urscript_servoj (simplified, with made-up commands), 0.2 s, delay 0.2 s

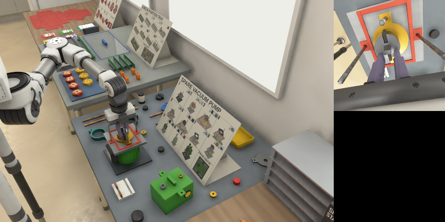R joints -60 98 92 137 86 83 14, 568 -44 164, 0 0 -100, 100 0 0, 19. Torso joints 681. Base. Camera 314 -945 953, 36 71 -60, 88 -48 -3
servoj([-1.0558, 1.7030, 1.6072, 2.3835, 1.5072, 1.4531, 0.2468])
rq_move(210)
set_torso([0.681])
set_base([0.000, 0.000, 0.0000])

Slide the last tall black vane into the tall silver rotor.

servoj([-1.0584, 1.7124, 1.5855, 2.3831, 1.4824, 1.4623, 0.2500])
rq_move(209)
